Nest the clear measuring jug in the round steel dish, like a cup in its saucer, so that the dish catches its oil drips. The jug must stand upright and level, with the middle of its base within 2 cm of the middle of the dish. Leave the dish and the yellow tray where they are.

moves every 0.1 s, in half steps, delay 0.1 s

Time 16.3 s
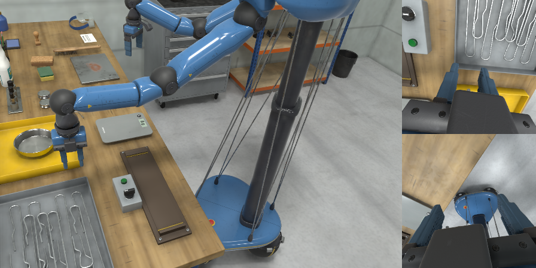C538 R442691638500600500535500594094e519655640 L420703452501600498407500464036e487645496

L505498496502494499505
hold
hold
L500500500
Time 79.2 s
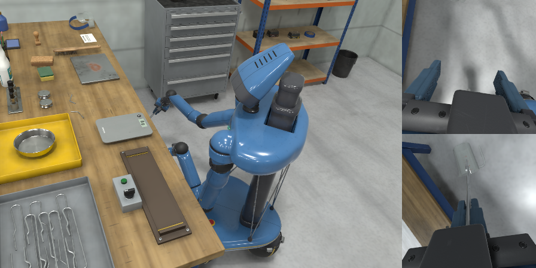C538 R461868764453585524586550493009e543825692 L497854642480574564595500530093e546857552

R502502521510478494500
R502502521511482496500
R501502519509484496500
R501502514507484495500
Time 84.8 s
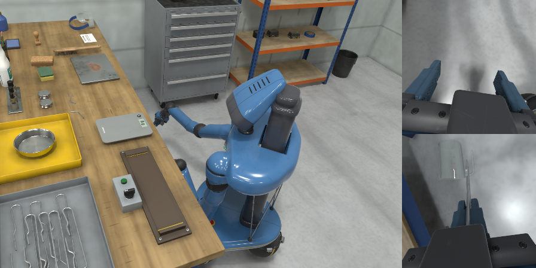C538 R461900771454586523589542519009e541849698 L497885642480574564595500530093e546889552

R500508500
R500508500
R500508500
R500506500
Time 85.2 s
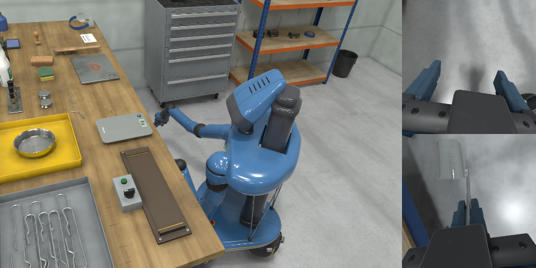C538 R461902771454586523589543519009e541849698 L497885642480574564595500530093e546889552

R501506502
R501506502
R500502500
hold
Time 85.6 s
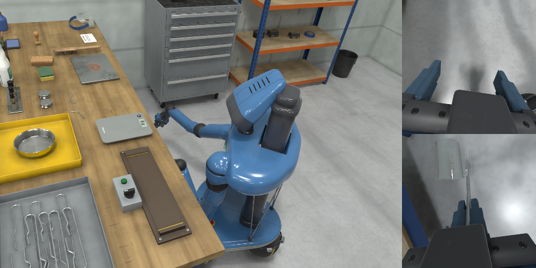C538 R461904771454586523589543519009e541849698 L497885642480574564595500530093e546889552

hold
hold
R506498498
R509498494
R512498493
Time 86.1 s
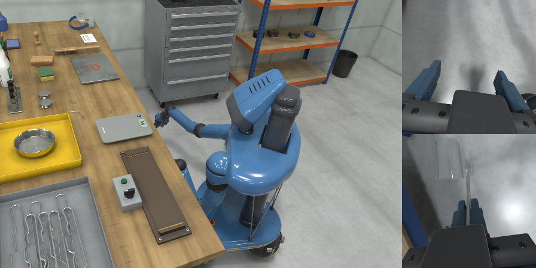C538 R462904771454586523589542519009e542849697 L497885642480574564595500530093e546889552

R514498492
R515500494
R514500492
R516500492
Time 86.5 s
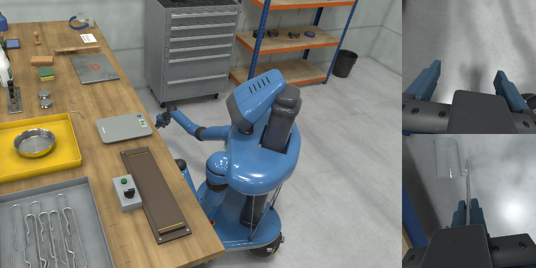C538 R464904769453585523588543519009e544854695 L497885642480574564595500530093e546889552

R516500492
R518500491
R517500489
R517500489
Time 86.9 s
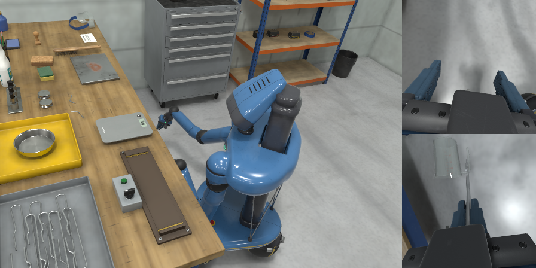C538 R468904767453585523588543519009e547859693 L497885642480574564595500530093e546889552

R518498491
R518498491
R518498491
R518500491
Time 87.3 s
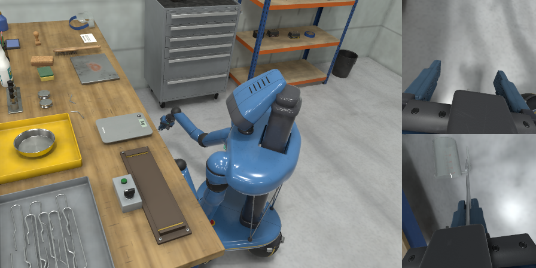C538 R472904765454586523588543519009e550863690 L497885642480574564595500530093e546889552

R518500491
R516500492
R513500495
R507500497
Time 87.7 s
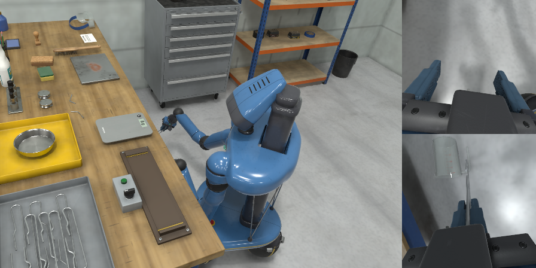C538 R476904763453585523588543519009e553866688 L497885642480574564595500530093e546889552

hold
hold
hold
R506498498497500499500
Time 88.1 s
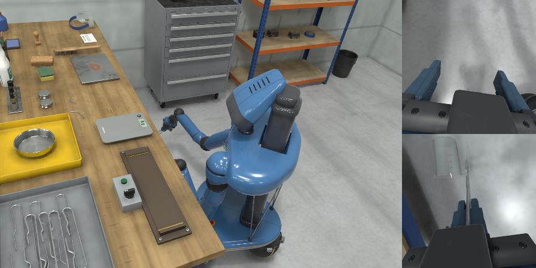C538 R476904762453585523588543519009e554867688 L497885642480574564595500530093e546889552

R513498495
R519498494499498498500
R521498494
R523500493
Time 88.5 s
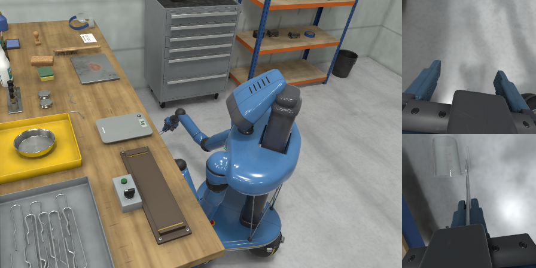C538 R480904761454586522588543519009e555868687 L497885642480574564595500530093e546889552

R528500493500498500500
R529500493
R529498491499498498500
R527498492
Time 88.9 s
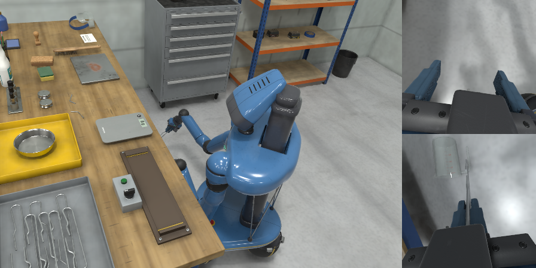C538 R486904760453586522588543520009e559872685 L497885642480574564595500530093e546889552

R527500492
R528500493500498500500
R529500493
R529500493499498498500
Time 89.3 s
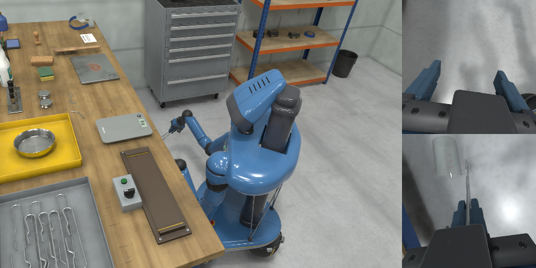C538 R492904758453586521588543522009e563875682 L497885642480574564595500530093e546889552

R527500492
R527500492499498498500
R527500492
R529498491500498500500
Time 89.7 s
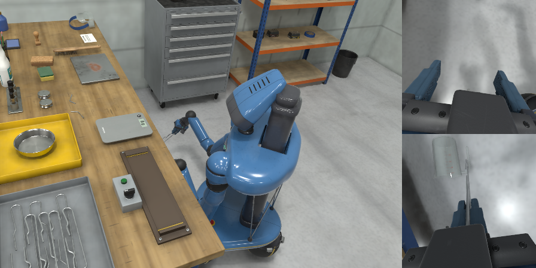C538 R498904756453586520588543523009e566877680 L497885642480574564595500530093e546889552

R529498491
R528498493
R527500492499498498500
R529498491
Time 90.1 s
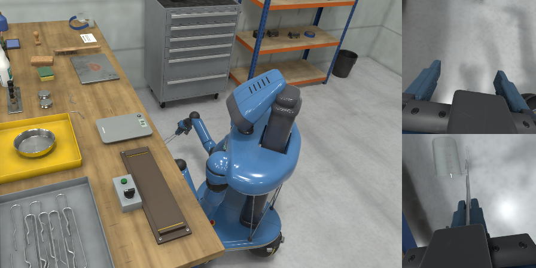C538 R504904754452586520587543524009e570879678 L497885642480574564595500530093e546889552

R529500491499498498500
R527500492500498500500
R527500492502498499500
R529500493
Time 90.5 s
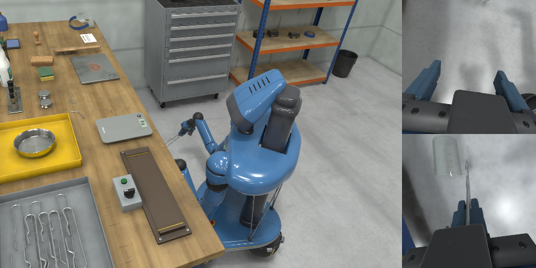C538 R510904752452586519587543525009e573881675 L497885642480574564595500530093e546889552

R529498493499498498500
R527498492
R527500492500498500500
R525500492500498500500
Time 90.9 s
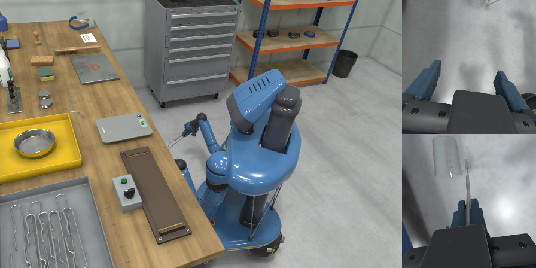C538 R516904750452586518586543527009e576883673 L497885642480574564595500530093e546889552

R523498493499498498500
R519498494
R514500497
R508500499
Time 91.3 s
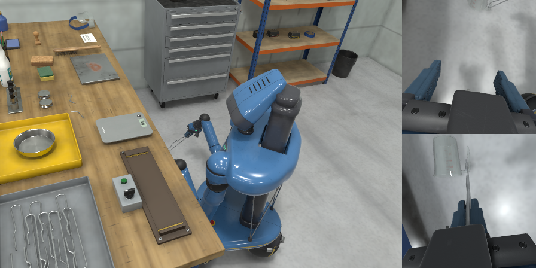C538 R521904749452586518586543528009e579884671 L497885642480574564595500530093e546889552

hold
hold
hold
R506498500
R512498497500498500500
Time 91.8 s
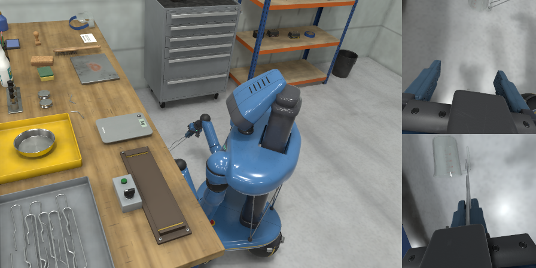C538 R522904749452586518586543528009e579884670 L497885642480574564595500530093e546889552

R518498497
R523500497
R525500497499498498500
R527500498
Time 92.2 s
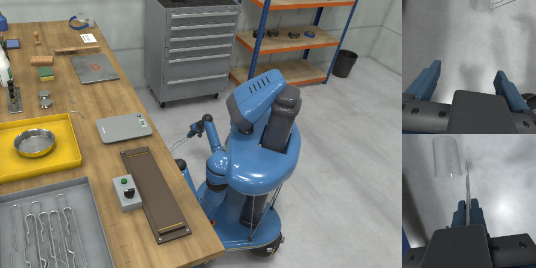C538 R526904748451586517586543529009e581885669 L497885642480574564595500530093e546889552

R527500498499498498500
R529500497
R529498497501498497500
R529500497
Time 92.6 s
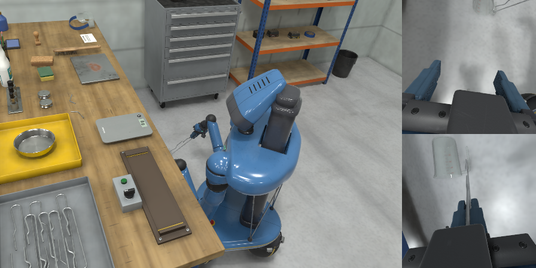C538 R532904747451586516585543530009e583885668 L497885642480574564595500530093e546889552

R527500498500498500500
R527500498
R529498497499498498500
R529498497499498498500
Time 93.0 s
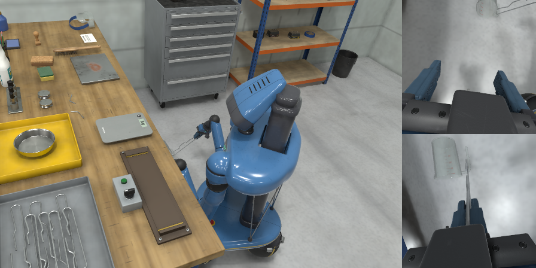C538 R538904747451586516585543531009e585886667 L497885642480574564595500530093e546889552

R527500498500498500500
R527500498500498500500
R529498497501498497500
R527498498501498497500
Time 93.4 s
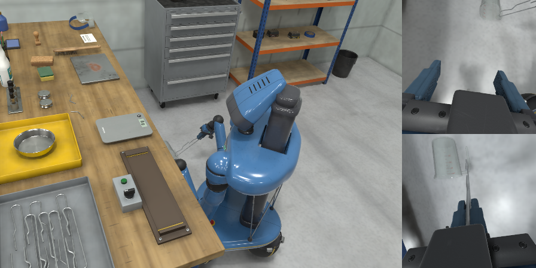C538 R544904746450586515584543533009e587886666 L497885642480574564595500530093e546889552

R527498498500498500500
R526498496500498500500
R525500497499498498500
R523500497499498498500
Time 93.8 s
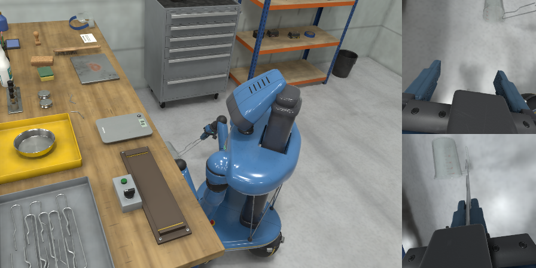C538 R550904745450586514584543534009e589887665 L497885642480574564595500530093e546889552

R521500498
R514498499
R504498499
R496496500
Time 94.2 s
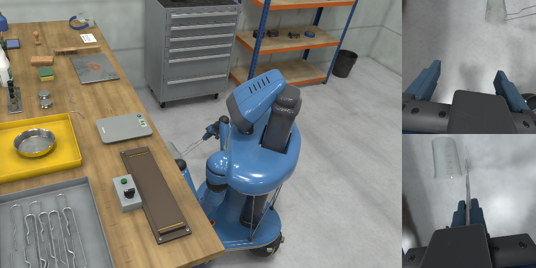C538 R554904745451586514584543535009e590887665 L497885642480574564595500530093e546889552

R492488501
R494476500500498500500
R496462500501498502500
R498452501
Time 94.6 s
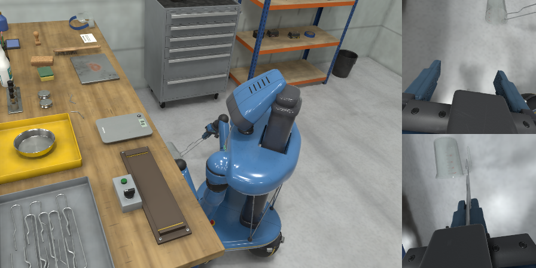C538 R553901745451586513584542535009e589886666 L497885642480574564595500530093e546889552

R504450500
R507454502
R504472500
hold
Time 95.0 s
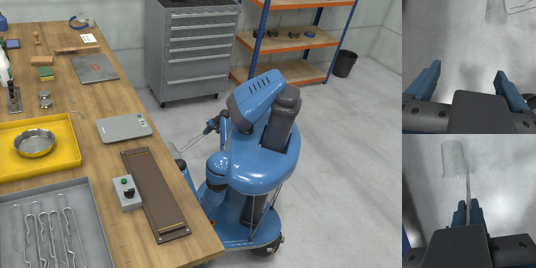C538 R553891745451586513583542535009e589885671 L497885642480574564595500530093e546889552

hold
hold
R500492500e500494500 L500492500e499492503
R500476500e500480500 L500478500e499478503
R500462500501500502500e500466500 L500462500e499464503
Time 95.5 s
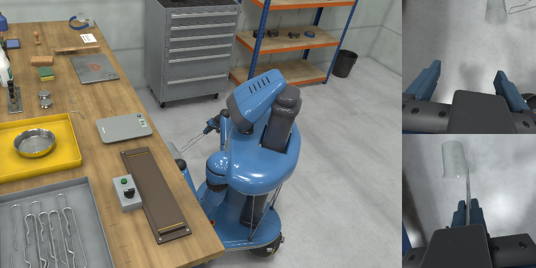C538 R553890745451586513583543535009e589884672 L497884642480574564595500530093e546888552

R500452500e501458502 L500452500e497458503
R500446500e500456504 L500448500e496458506
R500452500e499458503 L500454500e497458503
R500460500e499460498 L500460500e500460500
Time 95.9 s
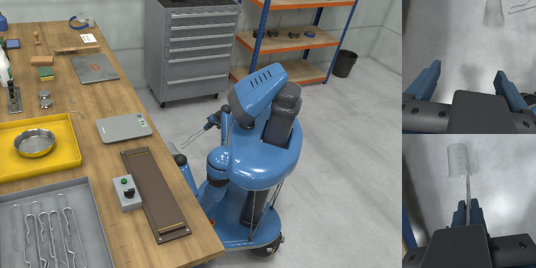C538 R553880745450586513583543535009e589875673 L497874642480574564595500530093e545880553

R500460500e500460500 L500460500e500460500
R500460500e499460498 L500460500e500460500
R500458500e500460500 L500460500e500460500
R502460499e499460498 L501460497e500460500
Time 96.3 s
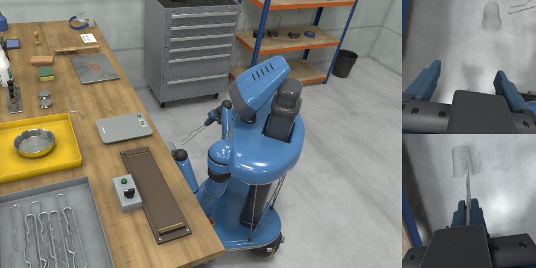C538 R553871745450586513583543535009e589866673 L497865642480574564595500530093e545871553

R500462500e501462497 L499462498e500460500
R500470500e500464494 L500472500e502462495
R500484500 L500486500
hold
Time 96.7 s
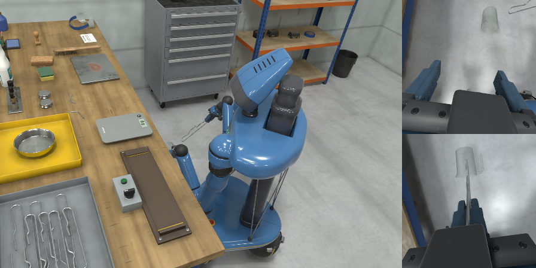C538 R553863745450586513583543535009e589858672 L497857642480574564595500530093e545862553

hold
hold
hold
R493498494501498502500 L501498504500496496500
